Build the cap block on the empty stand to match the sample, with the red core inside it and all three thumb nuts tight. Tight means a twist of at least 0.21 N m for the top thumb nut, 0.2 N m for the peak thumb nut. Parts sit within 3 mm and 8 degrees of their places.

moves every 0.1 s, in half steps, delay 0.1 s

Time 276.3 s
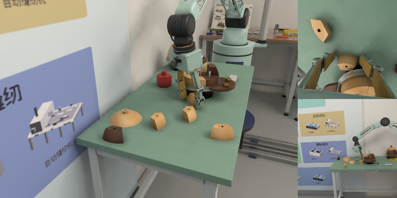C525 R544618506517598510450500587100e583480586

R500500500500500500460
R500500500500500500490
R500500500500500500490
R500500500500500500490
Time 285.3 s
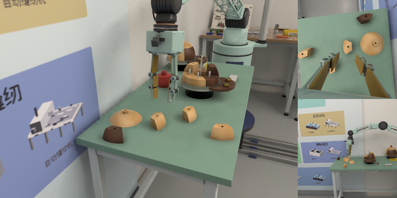C525 R509597470495599484419505558066e576495582

R483528464496482507500
R490514481496490505500
hold
R498500499
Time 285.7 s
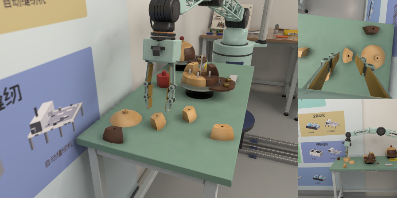C525 R506602462492598483410500543066e574511576

hold
hold
R498512499
R497524500
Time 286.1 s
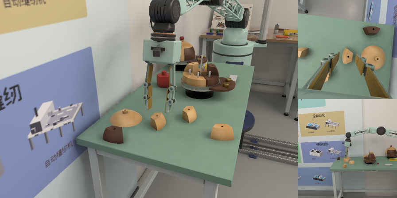C525 R505602462492598482410500543066e574510577

R497538500
R500538500
R501542498
R500540500
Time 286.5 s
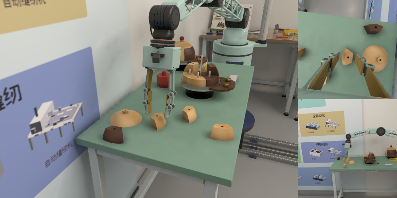C525 R505609461492598482410500543066e574512576

R498530499
R500520500
R502512501
R500508500
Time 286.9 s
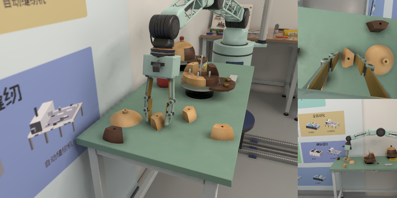C525 R505616461492598482410500543066e573514576

hold
hold
R500500500500500500460
R500500500500500500460
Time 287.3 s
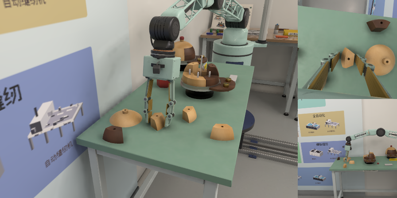C525 R505617461492598482410500543066e573514576

R500500500500500500460
R500498500500500500460
R500500500500500500490
R500500500500500500490
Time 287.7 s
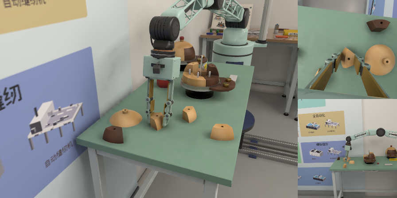C525 R505617461492598482410500543047e573514576

R500500500500500500490
hold
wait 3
R502484504500498500500
R508466512500494500500
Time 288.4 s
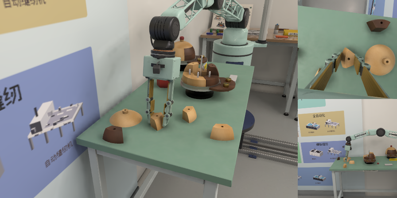C525 R505617462492598482410500543047e573514576

R521446531502484501500
R534438549504476501500
R545436564506468500500
R550440573508464497500
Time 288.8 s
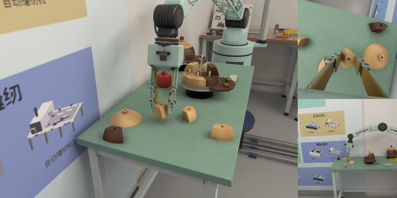C525 R511606469492598481405498530047e576496581

R552446580510460495500
R557440584510456495500
R558438585510456495500
R560438587510456495500
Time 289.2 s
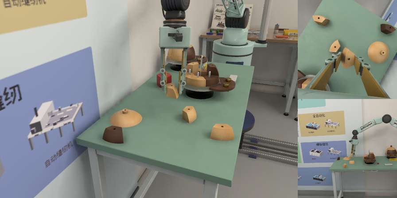C525 R523593487498598482400497499047e583470593

R561440585510454495500
R561438585510454495500
R559438584507454495500
R558438585505454494500
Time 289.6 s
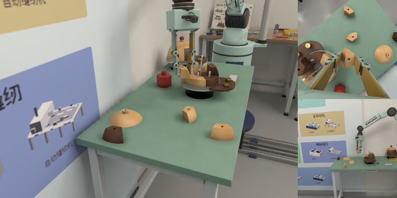C525 R536580506503599485406497465047e590449607

R558440585505454494500
R560440587507454492500
R561442588505454494500
R560448587504454493500
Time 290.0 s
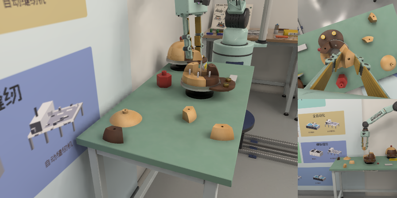C525 R549567525509599487424498435047e599432623

R558470585504454493500
R556502581504456493500
R546538566502464494500
R531574546502474494500
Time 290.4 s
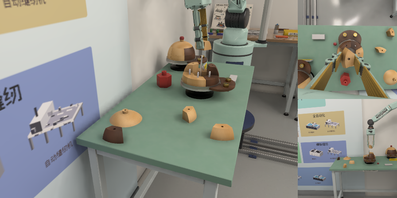C525 R562564544515598490449499414047e606421636

R519582524502484494500
R508566509
R502534504500498500500
R500512500
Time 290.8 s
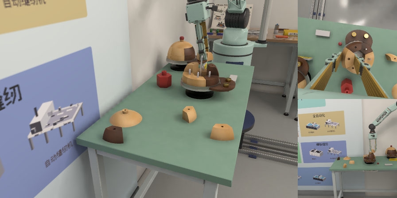C525 R566579549519598492458501409047e603424633

hold
hold
hold
R500502500
R501504498
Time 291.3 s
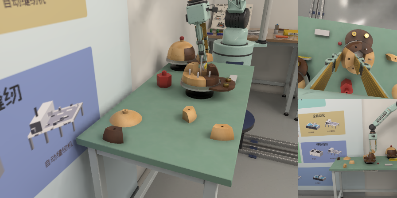C525 R566579549518598492459500409047e603424633

R501506498
R500508500502498501500
R500510500
R500512500500500500500
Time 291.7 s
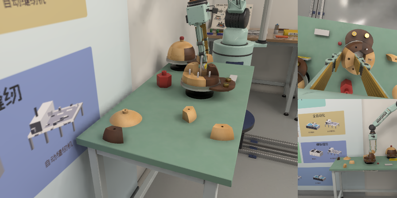C525 R566581549518598492459500409047e603425632

R500512500
R500512500
R502510501
R502510501
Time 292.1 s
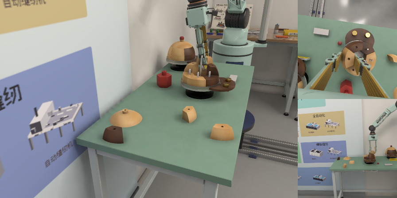C525 R566583549518598492459500409047e602426631

R500510500
R498510499
R499510502
R500510500
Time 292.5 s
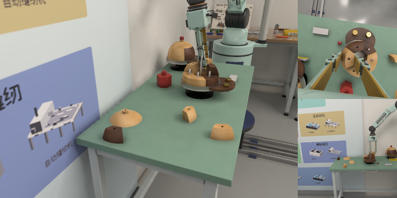C525 R566586549518598492459500409047e601427630

R500510500
R500510500
R500510500
R500510500
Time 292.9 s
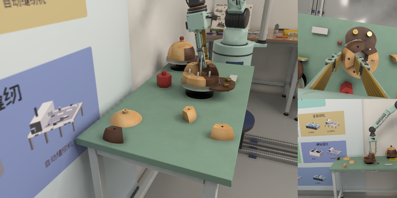C525 R566588549518598492459500409047e601427629

R500510500
R500512500
R499510502
hold
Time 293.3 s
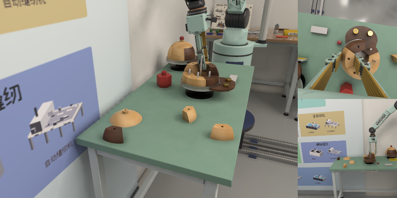C525 R566591549518598492459500409047e600428628

hold
R500500500
hold
R500500500500500500510
R500500500500500500507
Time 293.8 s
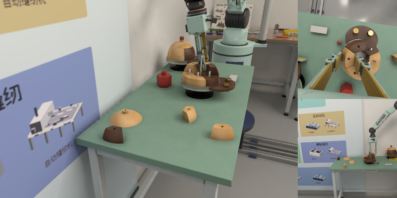C525 R566591549518598492459500409047e600429627

hold
hold
R500490500
R500472500
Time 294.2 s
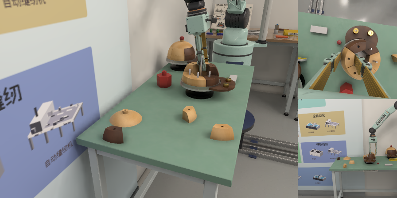C525 R566591549518598492459500409054e600429627

R500444500
R500416494500502500500
R500398484500506500500
R498398472503508500500
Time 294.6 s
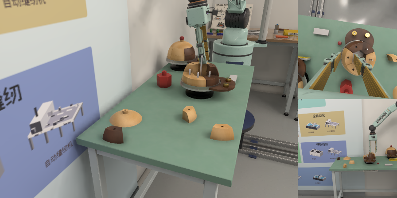C525 R566579549517598492459500409054e603424633

R497422449503514500540
R496458425500524500540
R497498407500530500540
R497528394499532502540
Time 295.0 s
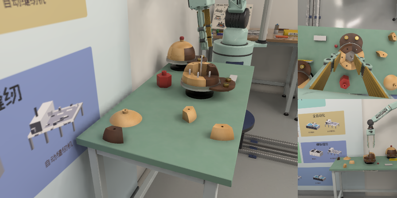C525 R565562538515598490448500415058e608422633

R495544387496534502530
R495546390494536500500
R495546390493536502500
R497548388493536502500
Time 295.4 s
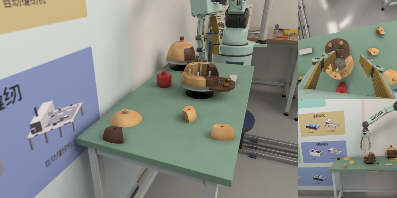C525 R564569515512598488428500431101e605433617

R497544388492536503500
R495546387490536502500
R497546388489536501500
R494546388489536501500
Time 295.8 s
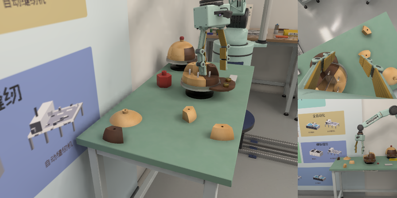C525 R563579491508598484412499452101e604447601

R495546387489534501500
R495548387489534501500
R497548388489536501500
R497548388487536499500
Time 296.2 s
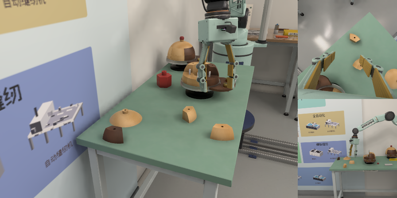C525 R562588467504598479403499477101e603465586

R494548391487534499500
R495548397487532499500
R498546414487524499500
R498538445489516501500
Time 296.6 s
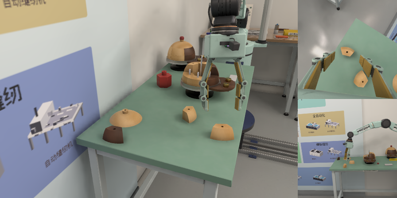C525 R561597444499597475400500503101e603488572

R497522470492508501500
R499510489
hold
hold
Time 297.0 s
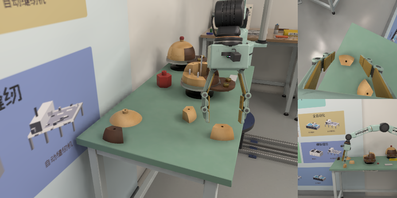C525 R561603436498596472401500510101e603496568

hold
R500514500
R500528497
R500540497
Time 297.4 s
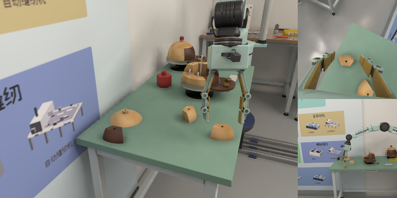C525 R561604436497596471401500510101e603495568

R500540500
R500540500
R500540500
R500532500
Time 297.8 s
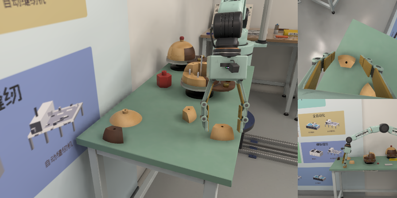C525 R561613436497596471401500510101e603499567

R500520500
R500512500
hold
hold
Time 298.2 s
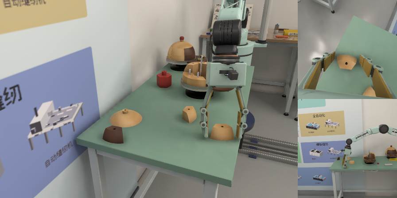C525 R561618436497596471401500510101e602501566

R500500500
R500502500500500500460
R500502500500500500460
R500500500500500500460
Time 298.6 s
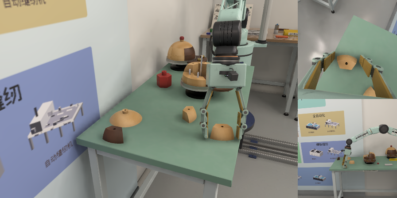C525 R561618436497596471401500510100e602501566

R500498500500500500460
R500500500500500500460
R500500500500500500490
R500500500500500500490
R500500500500500500490
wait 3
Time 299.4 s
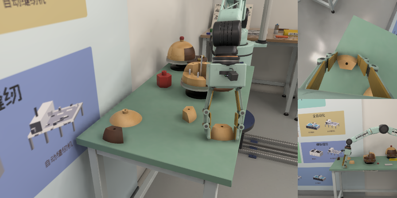C525 R561618436497596471401500510082e602501566

hold
R500484506
R500468516500502500500
R496450541500506500500
R492444567502508501500
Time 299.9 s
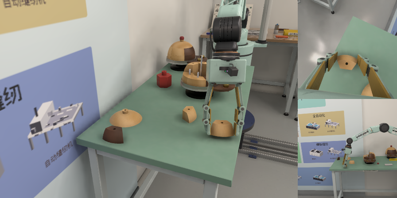C525 R561614438497595470401500512082e603498567

R489442591503510500500
R489448607504510498500
R489454610505510497500
R490452608507512498500
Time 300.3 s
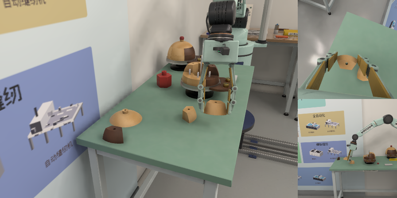C525 R558602459494594468402500519082e604472581

R489454607510512498500
R487454609508512497500
R487454609507512498500
R489454607507510498500
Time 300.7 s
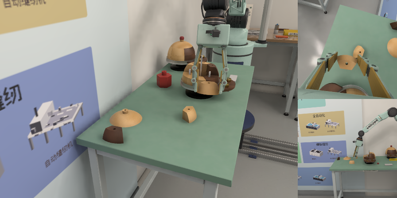C525 R556592483491595469404501528082e605451597

R489454607507510498500
R489456607507512498500
R488462601504512498500
R490472587504510498500
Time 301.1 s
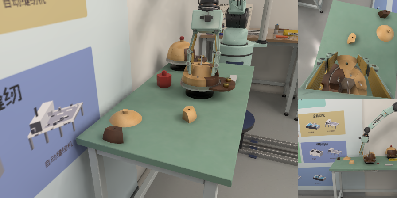C525 R554582507489595470407501536082e607435615

R493488560507506498500
R495498533507504498500
R496506510
hold
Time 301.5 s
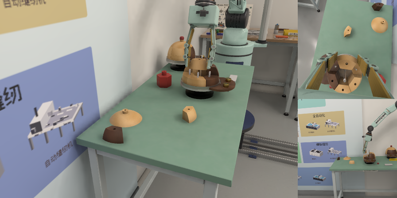C525 R553580519489595472409501540082e608427624

R500500497
hold
hold
R500504500
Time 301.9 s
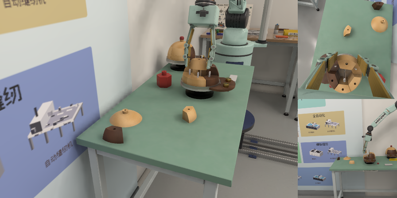C525 R552580519489596473409501540082e608428624

R502506501
R500510500
R500510500
R500512500
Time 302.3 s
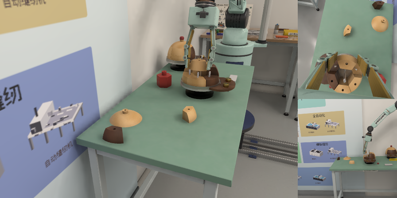C525 R552582519489596473409501540082e608428623

R500510500
R500510500
R500510500
R500510500
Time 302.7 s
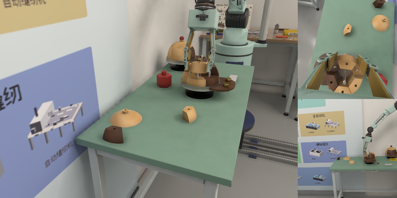C525 R552584519489596473409501540082e607429622

R500512500
R500510500
R500510500
R502512501
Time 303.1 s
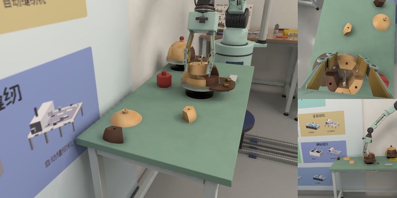C525 R552587519489596473409501540082e606430621

R500512500
R500510500
R500510500
R500512500
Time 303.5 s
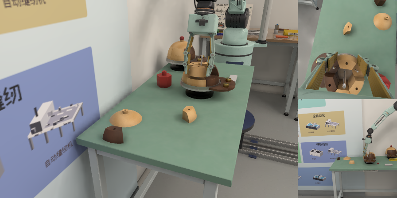C525 R552589519489596473409501540082e606431620

R500512500
R500512500
R501510498
hold
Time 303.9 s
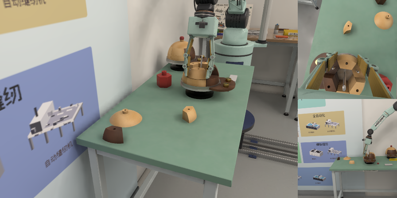C525 R552592519489596473409501540082e605432619

hold
R500500500
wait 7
R500500500500500500510
R500500500500500500508
hold
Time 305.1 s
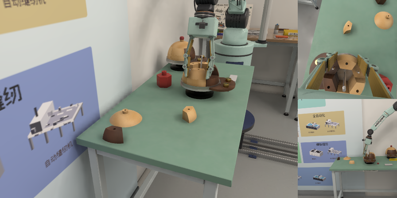C525 R552592519489596473409501540083e605432619

hold
hold
R498490499
R498476496
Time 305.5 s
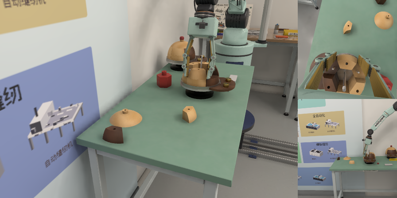C525 R552592519489596473409501540090e605432619

R494470479504500498500
R486476453510502495477
R477498426514504493500
R472520414515506492500
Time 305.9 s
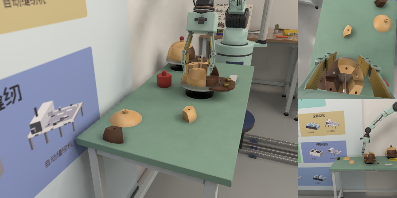C525 R550586511491597477409501541088e605434617

R470534407514506493500
R471538411512506495500
R473534415512506495500
R474536424510506495500
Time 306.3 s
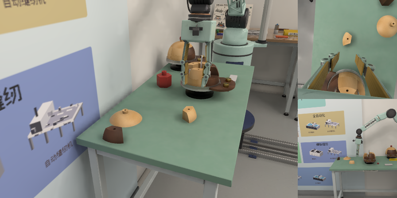C525 R544592493496599490411501545067e598454598

R476536431507506495500
R479534433505504497500
R482534444506504500500
R489532461503502500500
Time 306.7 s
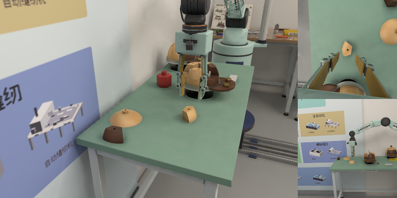C525 R539599478500600499413500549067e591480582

R494520476500502500500
R497512492
hold
hold
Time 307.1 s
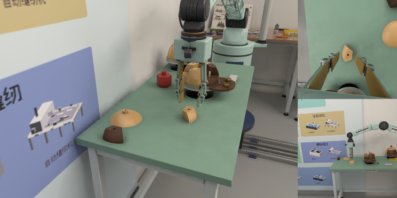C525 R538602474500600501413500550067e589492576

R500504500
R501514498500498500500
R501526498
R500538497
